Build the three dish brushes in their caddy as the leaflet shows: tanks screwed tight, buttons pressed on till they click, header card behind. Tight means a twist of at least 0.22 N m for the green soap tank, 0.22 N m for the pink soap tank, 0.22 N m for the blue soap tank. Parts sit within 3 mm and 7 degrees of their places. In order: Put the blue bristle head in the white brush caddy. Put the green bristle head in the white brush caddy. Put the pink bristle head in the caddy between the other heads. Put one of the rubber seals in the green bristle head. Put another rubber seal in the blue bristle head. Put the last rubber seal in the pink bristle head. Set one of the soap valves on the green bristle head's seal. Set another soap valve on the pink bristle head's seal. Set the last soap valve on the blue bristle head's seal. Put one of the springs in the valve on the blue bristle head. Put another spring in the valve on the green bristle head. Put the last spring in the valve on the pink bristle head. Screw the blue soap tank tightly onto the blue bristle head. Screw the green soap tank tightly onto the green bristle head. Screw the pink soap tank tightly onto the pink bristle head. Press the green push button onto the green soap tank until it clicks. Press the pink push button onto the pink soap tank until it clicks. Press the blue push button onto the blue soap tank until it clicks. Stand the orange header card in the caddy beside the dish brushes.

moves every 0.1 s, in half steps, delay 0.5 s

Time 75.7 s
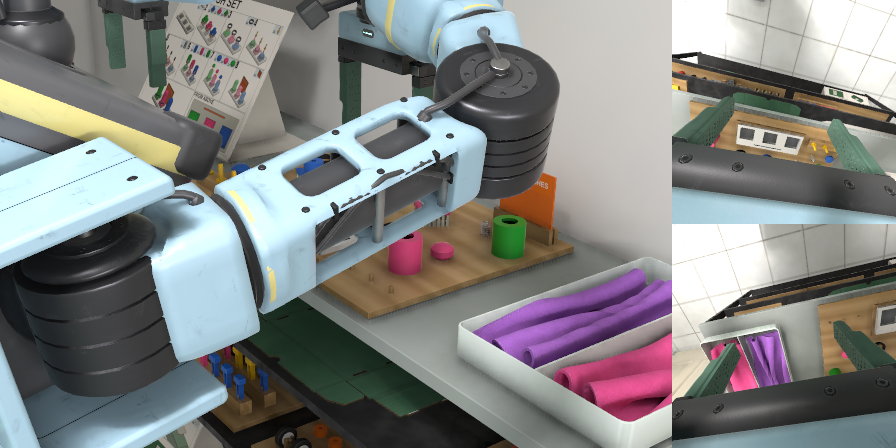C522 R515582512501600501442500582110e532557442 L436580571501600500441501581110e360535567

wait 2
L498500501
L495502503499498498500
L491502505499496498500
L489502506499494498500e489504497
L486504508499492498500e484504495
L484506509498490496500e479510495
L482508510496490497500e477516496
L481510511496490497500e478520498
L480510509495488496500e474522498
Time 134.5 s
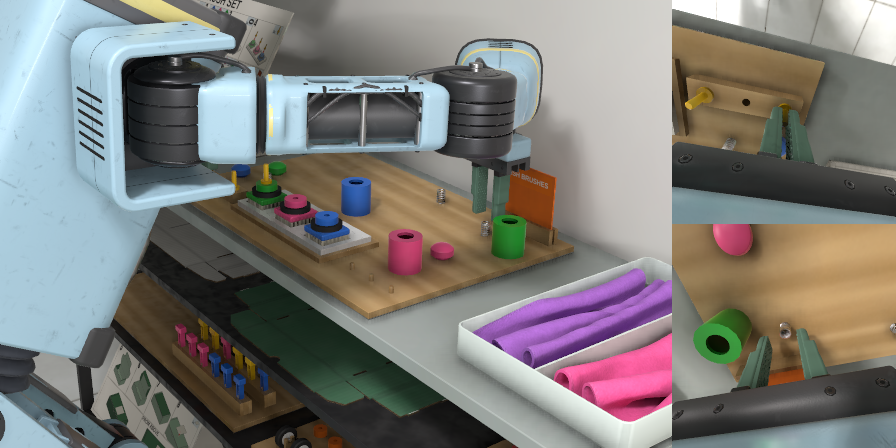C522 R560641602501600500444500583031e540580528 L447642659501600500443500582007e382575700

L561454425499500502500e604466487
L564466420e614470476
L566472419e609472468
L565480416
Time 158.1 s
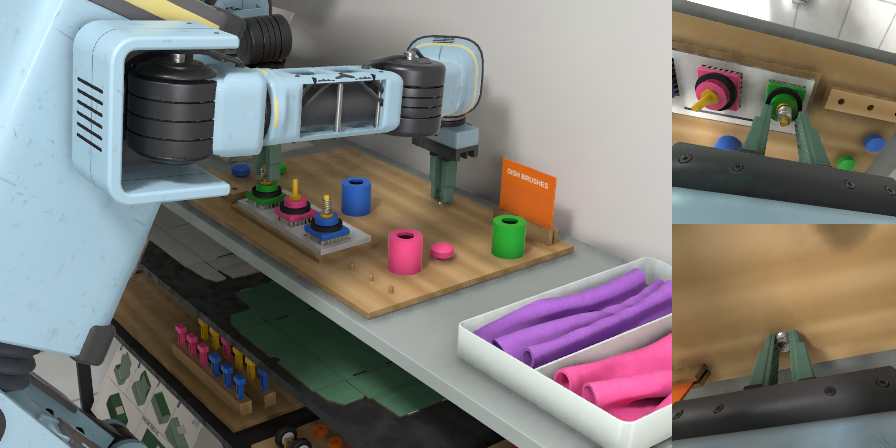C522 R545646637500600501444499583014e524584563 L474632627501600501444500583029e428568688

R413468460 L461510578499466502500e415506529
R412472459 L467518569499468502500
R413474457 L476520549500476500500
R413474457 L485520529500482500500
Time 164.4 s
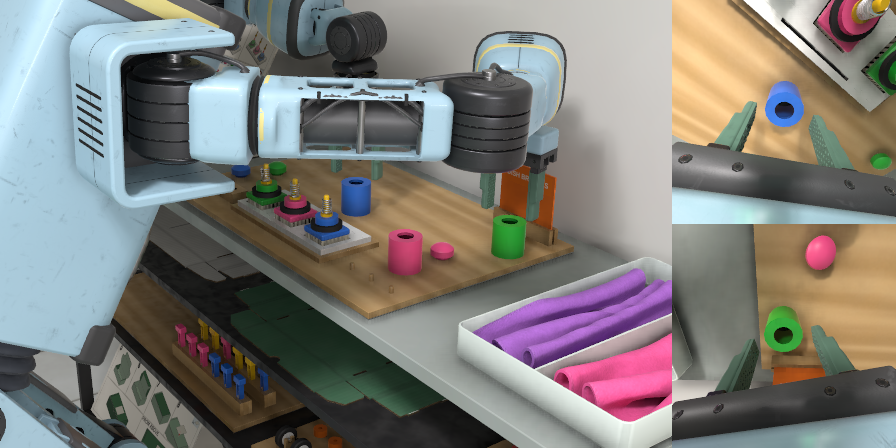C522 R565633586501600501424500565063e542578512 L510633627501600500414501551063e447570673

L498540499
L500538500500500500491
L500530500
L500518500
L500508500
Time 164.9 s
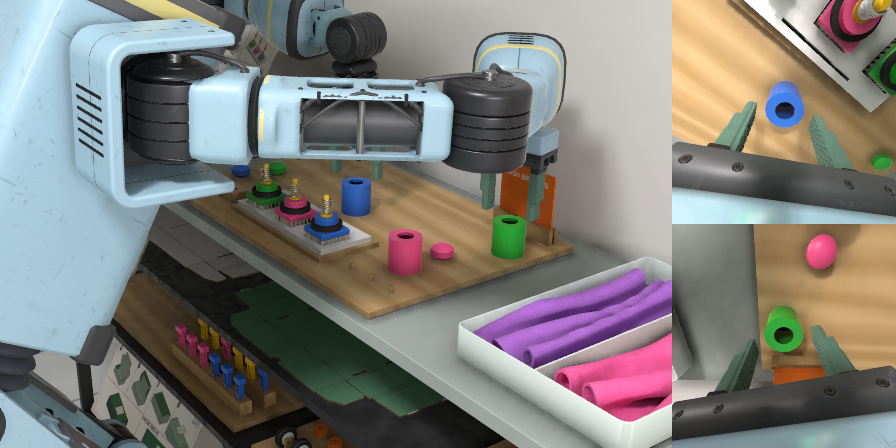C522 R565633586501600501424500565063e542578512 L510635627501600500414501551063e448572673

hold
hold
L500500500500500500483
hold
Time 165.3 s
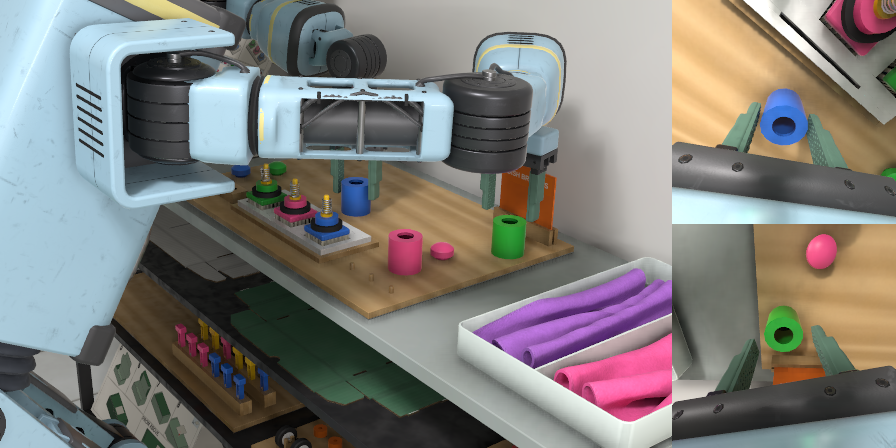C522 R565633586501600501424500565063e542578512 L510642627501600500414500551054e448576672

hold
hold
L499490497500498500500
L497472493500494500500
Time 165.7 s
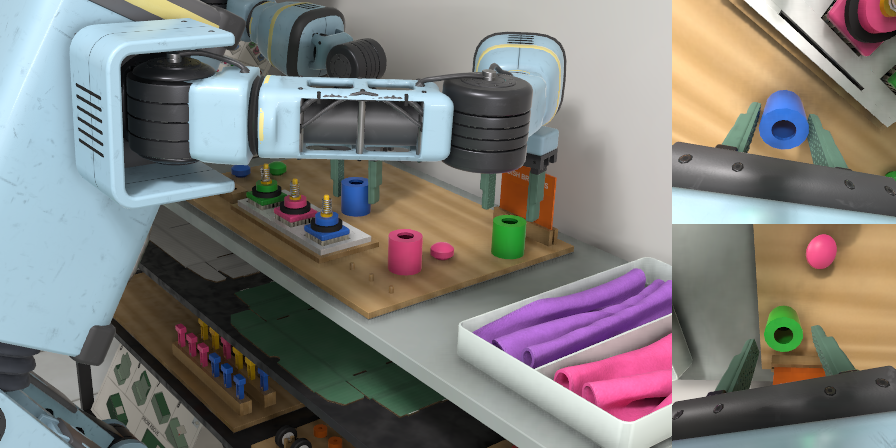C522 R565633586501600501424500565063e542578512 L510643627501600500414500551052e448576672

L494450481500488500500e502466497
L489436463500480500500e508454488
L483432444500476500500
L478436434499476502500
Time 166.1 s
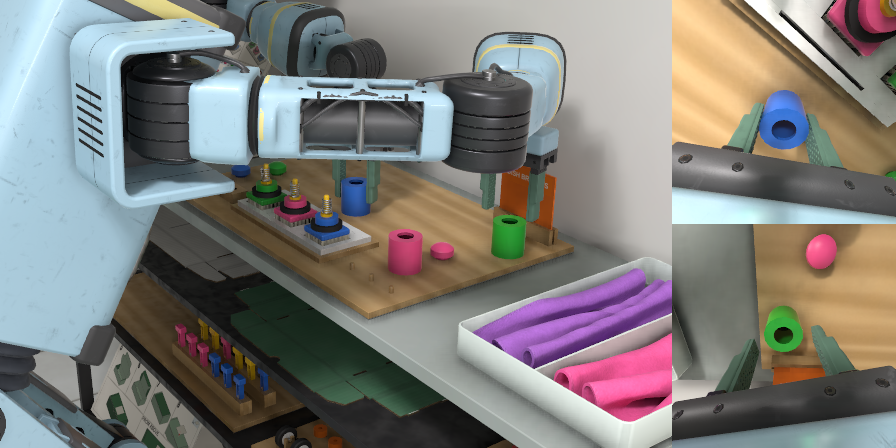C522 R565633586501600501424500565063e542578512 L509642627501600500414500550047e448576672

L477444428499476502500
L476450423500474500500
L475462417500474500500
L474476414500476500500e527478458
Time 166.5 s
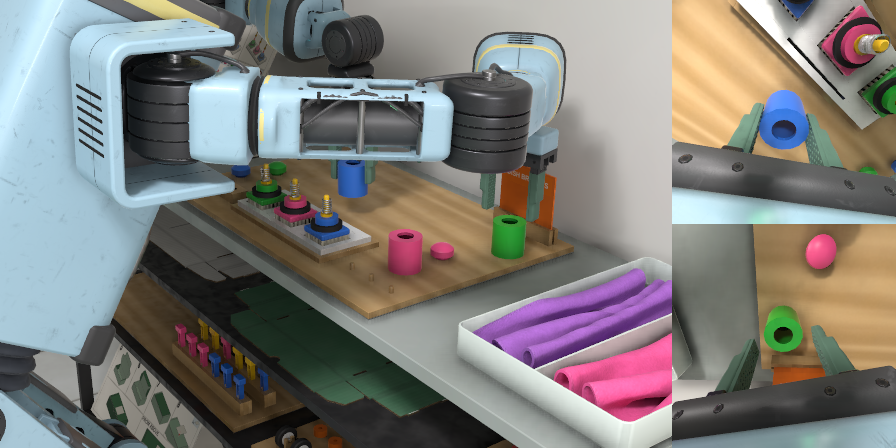C522 R565633586501600501424500565063e542578512 L507630619501600501408501538047e449567670

L478504429499476502500e523490463
L486540457497476501500e517510475
L492560483498482499500
L498548496500492500500
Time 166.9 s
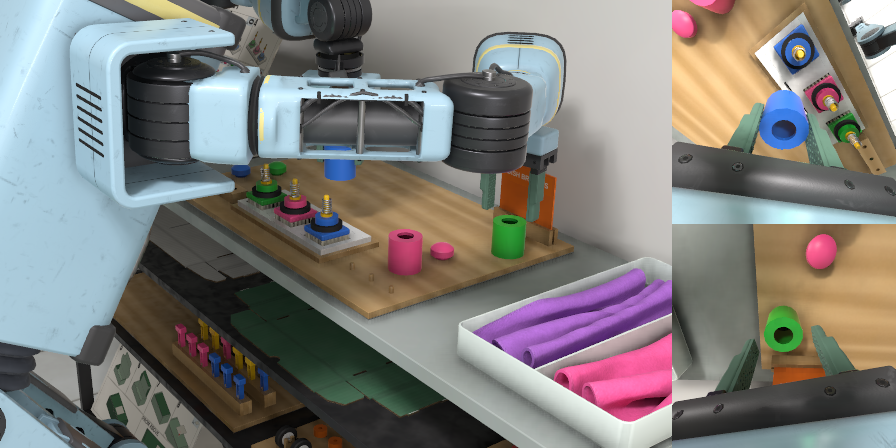C522 R565633586501600501424500565063e542578512 L501619602501600501402500520047e454561663

L500528500500498500500
L500512500
hold
L500500500
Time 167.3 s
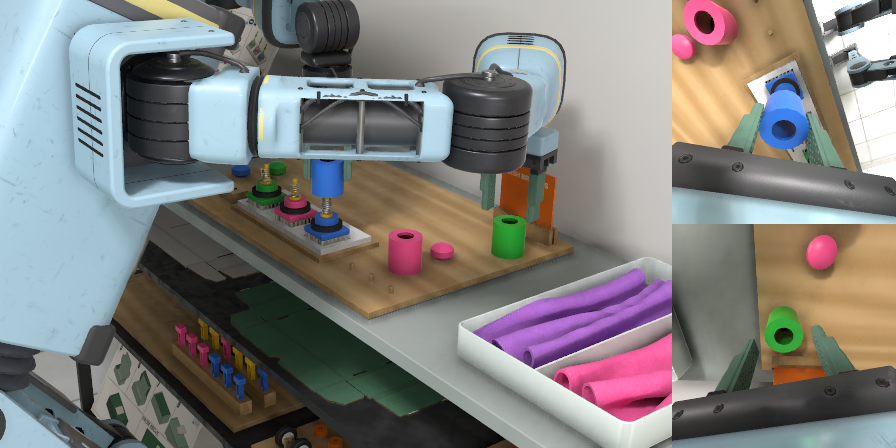C522 R565634586501600501424500565063e542578512 L498625592500600501400500503047e458562657

hold
L500502500
L500508500
L500510500
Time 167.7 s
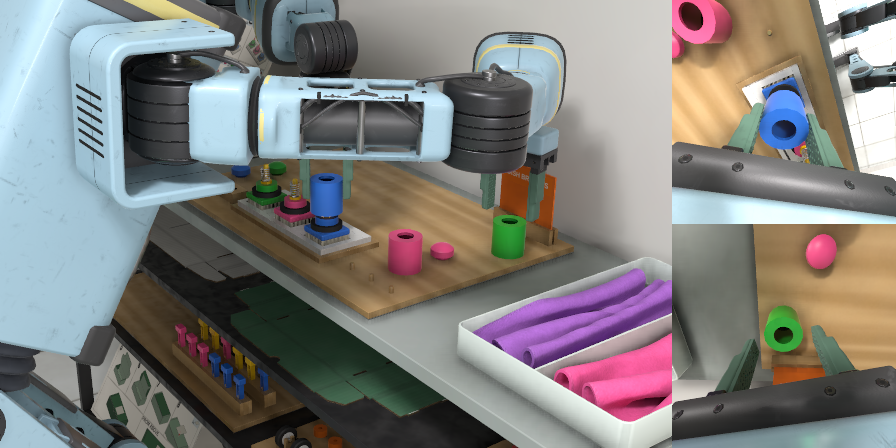C522 R565633586501600501424500565063e542578512 L498629592500600501400500502047e458564657

L501510498
L501506498500524500500
L500504500500566500500
L500502500500594500500
L500502500500604500500e500504500
L499502502500606500500
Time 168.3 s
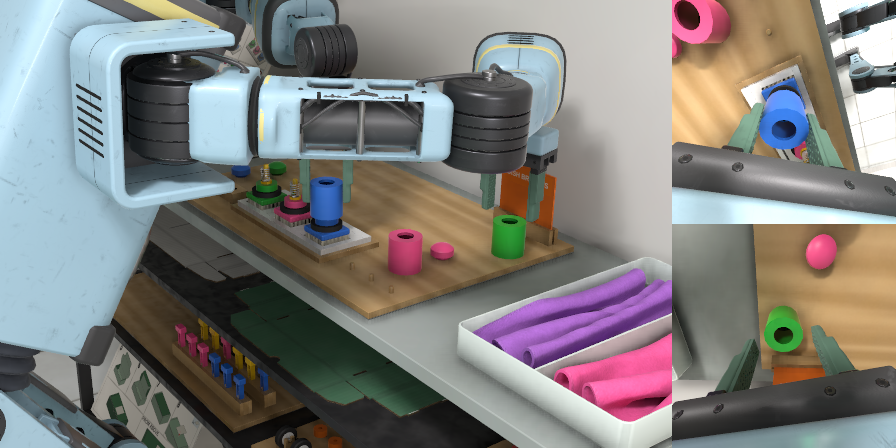C522 R565633586501600501424500565063e542578512 L498631592500600501400500502047e459565657

L499504502500606500500
L499502502502606501500
L499502502502606501500e502502497
L499502502502606501500
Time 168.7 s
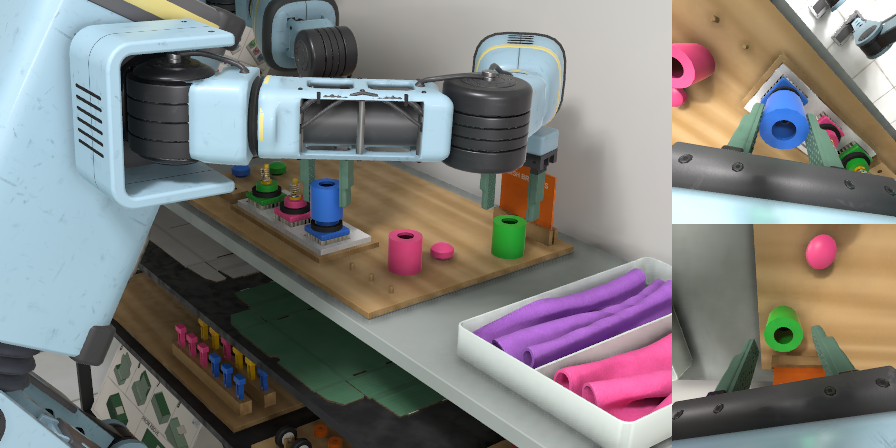C522 R565633586501600501424500565063e541578512 L498631591501600501420500561047e459567657

L499502502502606501500
L499502502502606501500
L499504502503606499500e501502498
L499504502503606499500
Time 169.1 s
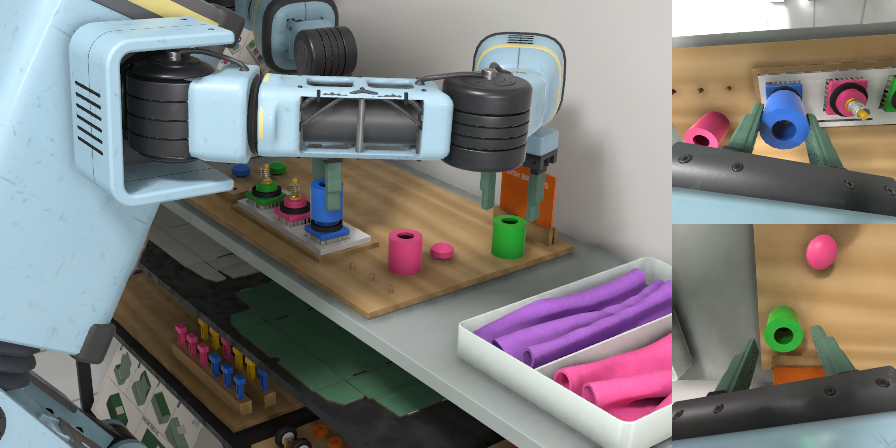C522 R565633586501600501424500565063e541578512 L498631591501600500488500599047e459568658

L501504503503606499500
L501504503502606501500
L501504503502604501500e501500498
L500504500501606498500
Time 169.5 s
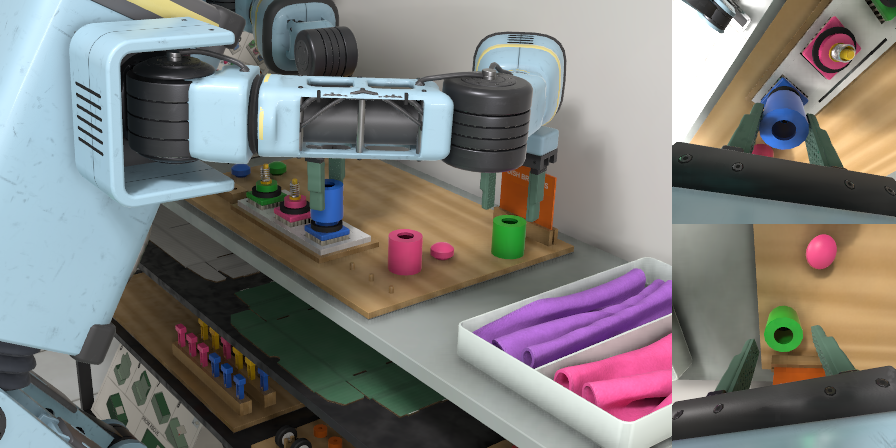C522 R565633586501600501424500565063e541578512 L498631591501600500563500578047e459570658

L500502500501606498500
L502504501501606498500
L502504501501606498500e501500498
L502504501501606498500
